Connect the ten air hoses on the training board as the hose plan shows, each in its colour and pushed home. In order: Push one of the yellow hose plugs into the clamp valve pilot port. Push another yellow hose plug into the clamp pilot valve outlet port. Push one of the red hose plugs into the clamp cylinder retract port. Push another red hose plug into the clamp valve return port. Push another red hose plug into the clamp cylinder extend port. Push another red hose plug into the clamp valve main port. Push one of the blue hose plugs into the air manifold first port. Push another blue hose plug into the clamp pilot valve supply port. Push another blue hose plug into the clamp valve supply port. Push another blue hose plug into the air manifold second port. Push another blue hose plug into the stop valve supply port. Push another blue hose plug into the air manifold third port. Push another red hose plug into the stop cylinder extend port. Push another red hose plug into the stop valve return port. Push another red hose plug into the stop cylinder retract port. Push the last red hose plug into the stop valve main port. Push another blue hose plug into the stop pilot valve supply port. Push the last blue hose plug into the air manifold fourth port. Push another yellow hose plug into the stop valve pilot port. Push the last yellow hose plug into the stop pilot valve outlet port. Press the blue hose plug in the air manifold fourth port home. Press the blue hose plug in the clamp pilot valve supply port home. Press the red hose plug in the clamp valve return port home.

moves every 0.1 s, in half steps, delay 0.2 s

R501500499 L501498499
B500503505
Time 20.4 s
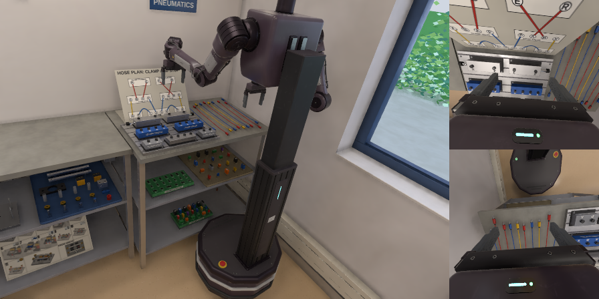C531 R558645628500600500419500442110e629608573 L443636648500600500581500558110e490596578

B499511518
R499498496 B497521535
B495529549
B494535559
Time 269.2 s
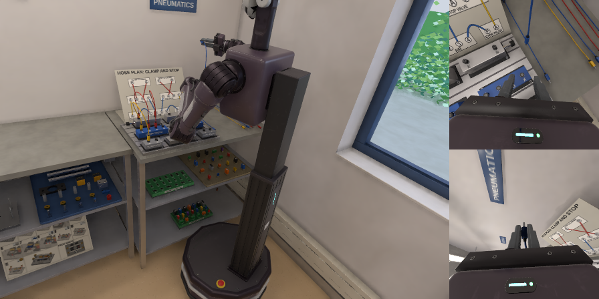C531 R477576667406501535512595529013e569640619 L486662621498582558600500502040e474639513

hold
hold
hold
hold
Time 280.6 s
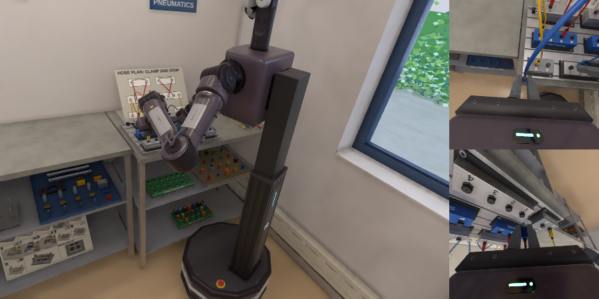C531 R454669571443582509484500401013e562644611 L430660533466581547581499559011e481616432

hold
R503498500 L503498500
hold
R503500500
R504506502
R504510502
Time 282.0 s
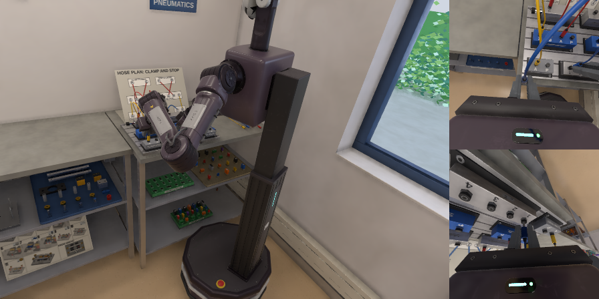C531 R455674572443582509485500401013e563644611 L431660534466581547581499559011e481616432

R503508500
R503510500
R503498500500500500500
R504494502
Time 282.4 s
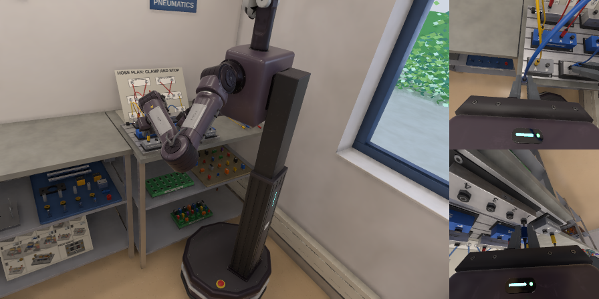C531 R454674572443581509485500401013e563643612 L431660533466581547581499559011e481616432

hold
hold
hold
hold
hold
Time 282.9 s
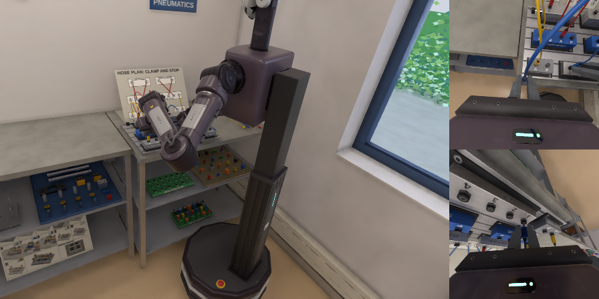C531 R454674572443581509485500401013e564643612 L431660534466581547581499559011e481616432

R504502502
R504506502
R503508500
R504508502500500497500
hold
R504504502
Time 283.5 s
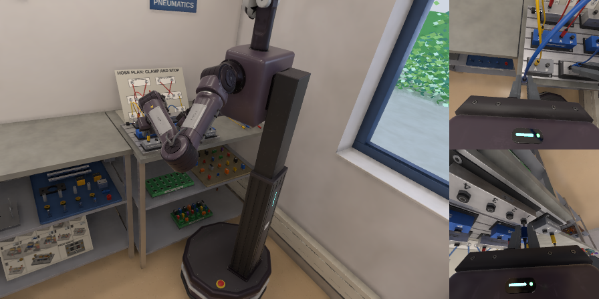C531 R454674572442581509485499401013e564643612 L431660533466581547581499559011e481616432

R504506502
hold
hold
R504504502
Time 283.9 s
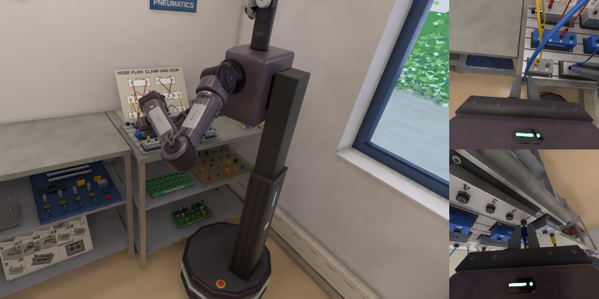C531 R454675572442581508485499401013e564644611 L431660534466581547581499559011e481616432

R504506502
hold
R504506502
hold
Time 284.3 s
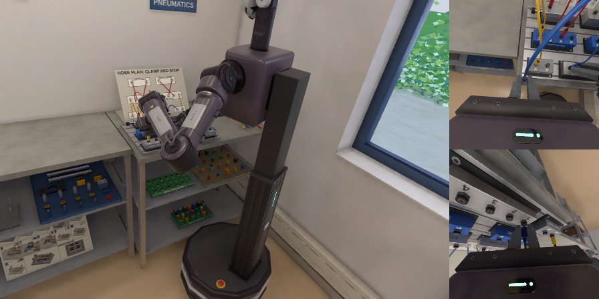C531 R454675572443581508485499401013e564644611 L431660534466581547581499559011e481616432

R503508500
R503510500
R504512502501500499500
R503512503
R503514503501500499500
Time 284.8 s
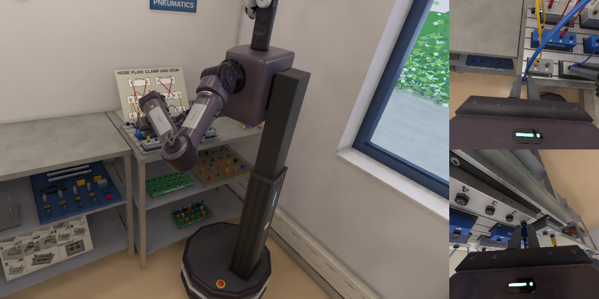C531 R454676572442581509484499401013e564643612 L431660534466581547581499559011e481616432

hold
R503516503501502499500
R503516503501502499500
R503514503501500499500
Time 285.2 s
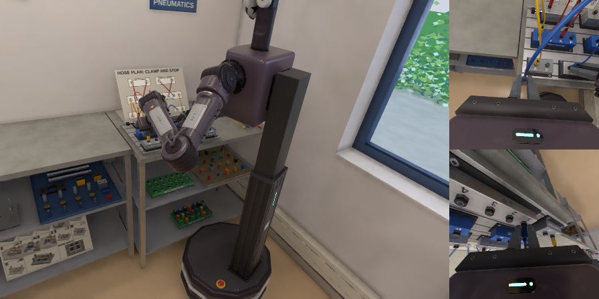C531 R454676572442581509485500401013e563643613 L431660533466581547581499559011e481616432

R503512503
R504514502503500500500
hold
R503516503
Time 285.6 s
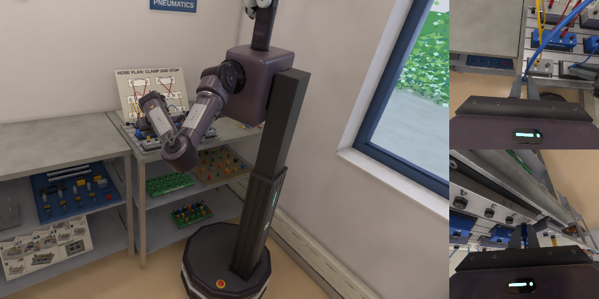C531 R454677572441580510484500401013e563642614 L431660534466581547581499559011e481616432

hold
R501500501500500500500
hold
hold
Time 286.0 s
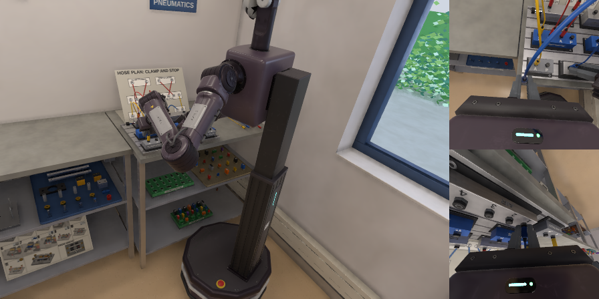C531 R454677572440580511484501401013e562642615 L431660533466581547581499559011e481616432

hold
hold
R503498500
hold
R503496500
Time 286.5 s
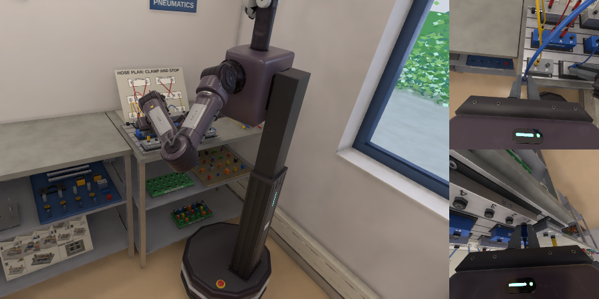C531 R454677572441580510484501401013e562642615 L431660534466581547581499559011e481616432

R503494500
hold
R503492500
R503490500
R503498500
hold
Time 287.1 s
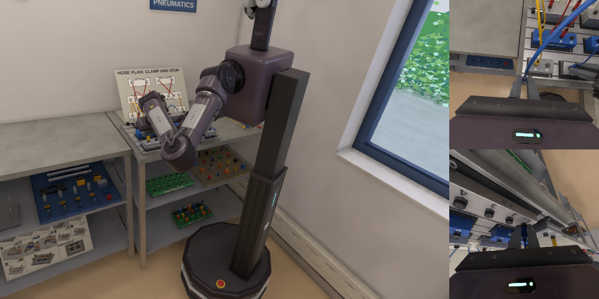C531 R454677572441580510484501401013e562642615 L430660534466582547581499559011e481616432

hold
hold
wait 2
R503498500500500500514
R503498500500500500509
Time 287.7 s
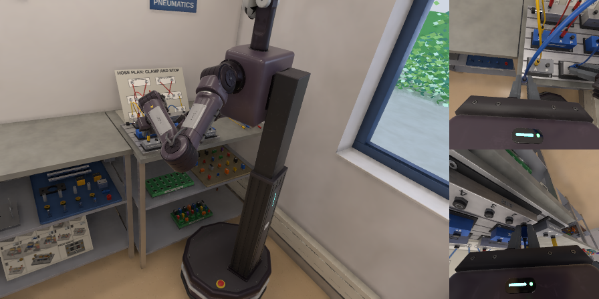C531 R454677572441580510484501401013e562642615 L431660534466581547581499559011e481616432

hold
hold
hold
R510488499
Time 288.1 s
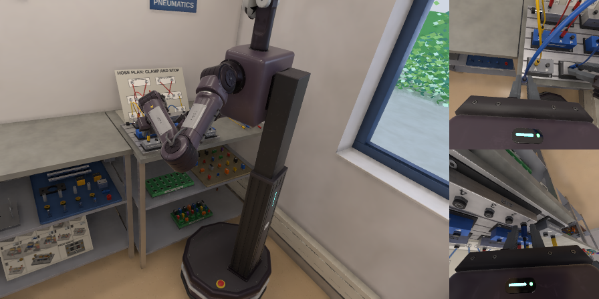C531 R454677572441580510484501401026e562642615 L431660534466581547581499559011e481616432

R516474496
R524458497
R531446501
R529448514507496496500
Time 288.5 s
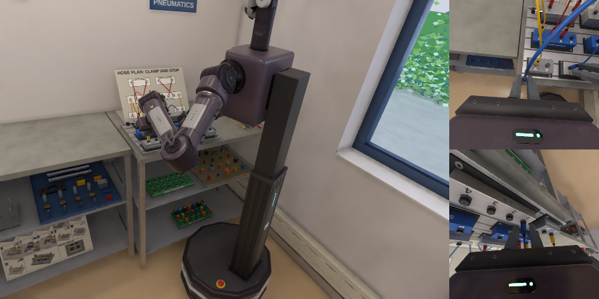C531 R456673571441580510484501401022e562641616 L431660534466581547581499559011e481616432

R520456531516492491500
R508470544522488488500
R501484551526484484500
R497490559528482483500
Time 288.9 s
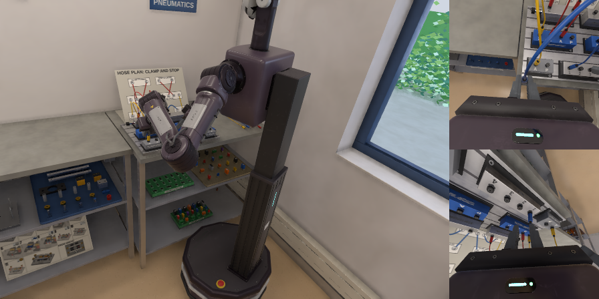C531 R461662576444581514488509401022e563640620 L431660534466581547581499559011e481616432

R497490565528480483500
R501490567525480483500
R506492565525480483500
R508492568526480484500 L507498505500498500500
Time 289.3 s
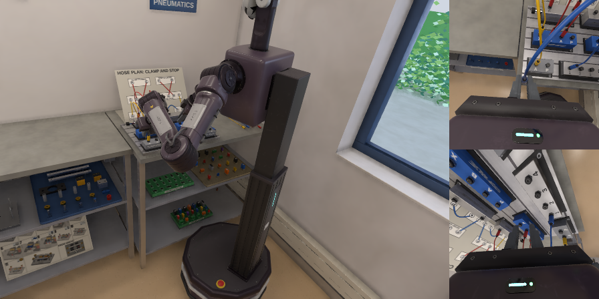C531 R460660588452584524505530405022e563641617 L430660534466581547581499559011e481616432

R508490571526478484500 L509498510500496500500
R514490574523478484500 L511498517500496500500
R518490576523476484500 L513498520500496500500
R522492577523476484500 L516500523499494501500
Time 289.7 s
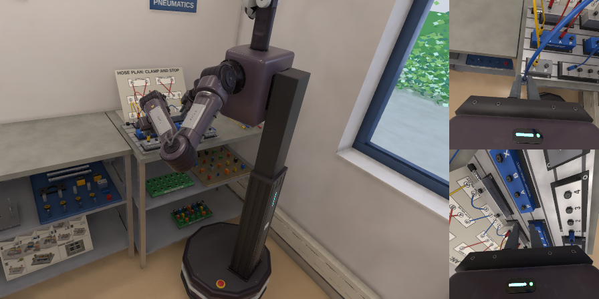C531 R461658603458585532526545414022e565642616 L432660535466582547579499561011e480616433

R525492578522476485500 L519500526499494501500
R525492580522474485500 L520500528500494500500
R525490583522474485500 L520498531500494500500
R526490582523474487500 L520498531500494500500
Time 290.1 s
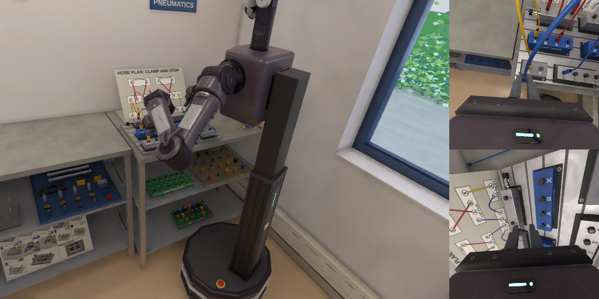C531 R465657620462584539547554430022e571642615 L435660541463582545577500564011e477619437

R529492579522474488500 L517498530500494500500
R535492582522474488500 L516500529500494500500
R537490585522472488500 L517500528500494500500
R536492586522472488500 L513500523500494500500
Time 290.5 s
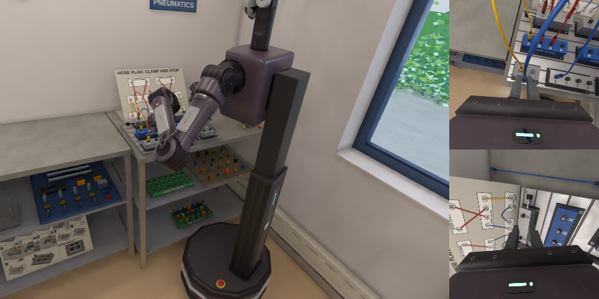C531 R471656637462581545565558451022e578643612 L438660547461582543574499568011e474626445

R533496586522472488500 L506500521500494500500e483516535
R537496588522472488500 L502506520
R543496588522474488500 L499516520500498500500
R543496585522474488500 L498524518
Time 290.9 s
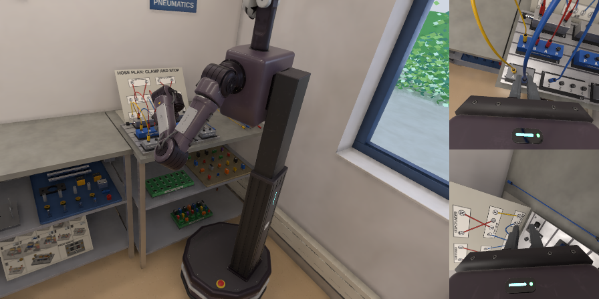C531 R479655656459577549579557476022e582644606 L440661553459582541571499571011e471631453

R540496585522474488500e513492518 L498530518500498500500
R540502588525474488500 L497526514
R543506591525474488500e542472546 L495520510
R543506591525474488500 L497512506501500501500
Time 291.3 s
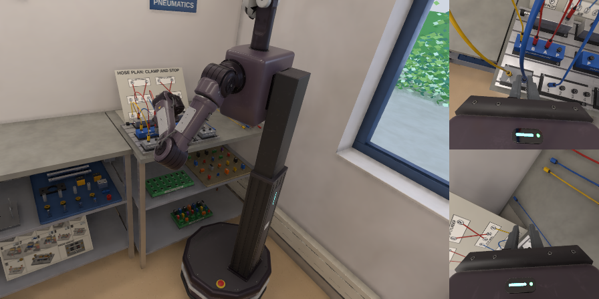C531 R488655676456573553586551502022e584644605 L439667557459582540570500572011e471631454

R540506591525474488500 L500504500
R539510587525476485500e535462544
R537514582525478485500
R533516578526480487500
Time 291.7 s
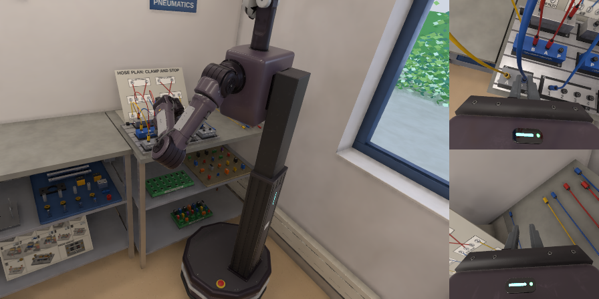C531 R498658696452567556587539529022e594636616 L439669558459582540569500572011e469629452

R531520575526480484500
R528524572526482481500e507474531
R525528572528484480500
R517538566526488481500
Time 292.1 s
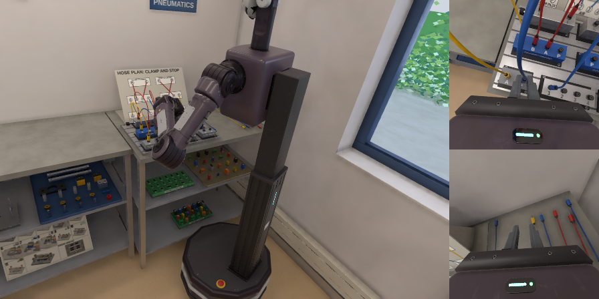C531 R505663714450562561585521548022e600628624 L439669558459582540570500572011e469629452

R507546558521490484500
R492554545513494491500
R482556533
R478550520 L500500497
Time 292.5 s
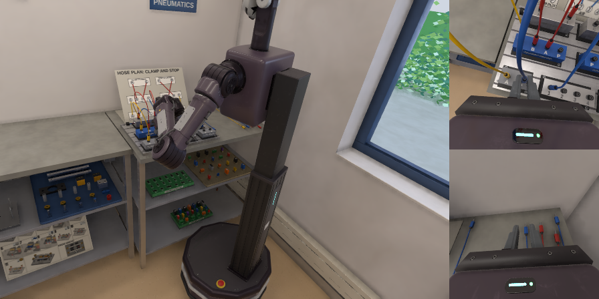C531 R509673729452558566581501558022e598624630 L439669558459582540570500572011e469629452

R483536511
R490518501
R496504496
R499498496
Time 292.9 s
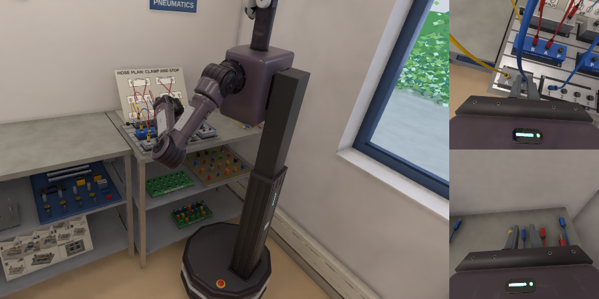C531 R505683734452557567581500558022e589626633 L439669559459582540570500572011e469629452

hold
hold
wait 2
R499496496 L497500494
R499496493
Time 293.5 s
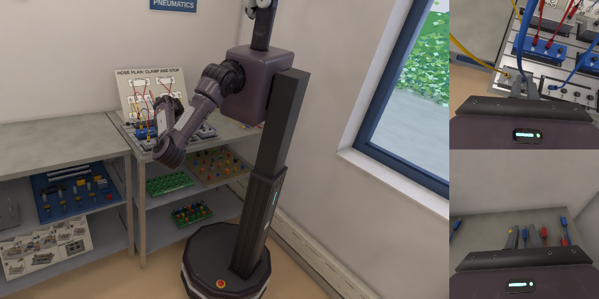C531 R504683734452557567581500558022e588627633 L439669559459582540570500572011e469629452

R500498494
Re492504497
hold
hold
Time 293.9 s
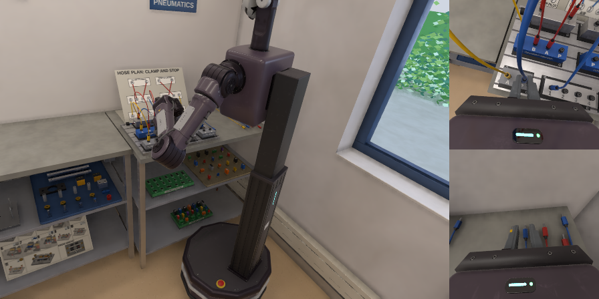C531 R504683733452557567581500558022e588627633 L438669558459582540570500572011e469629452

L499506499
L496510501
L494510503
L496510501
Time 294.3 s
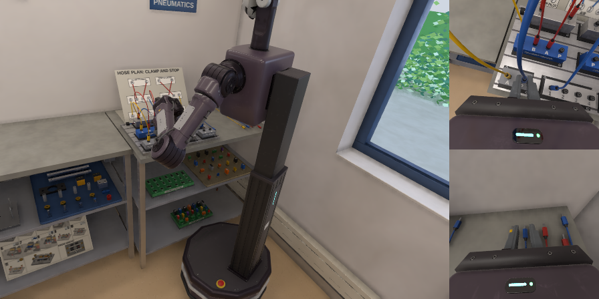C531 R504683733452557567581500558022e587627632 L438670558459582540570500572011e469628451

L497510500
L497508497
L500506497
L503504497
